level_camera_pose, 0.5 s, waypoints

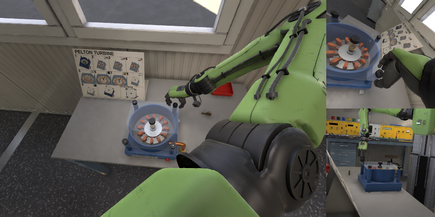R 61 586 399, 0 100 1, -90 -1 43, 40, tips 15 19 124, 24 74 125, 6 74 125, -10 41 66. Base. Head -37 57. Camera 758, 0 84 54, 100 0 0
R515646350500600501410499543040t500500500i500500500m500500500r500500500 B500500500 E500500

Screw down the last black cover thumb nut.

R515645350505600505401505486040t500499500
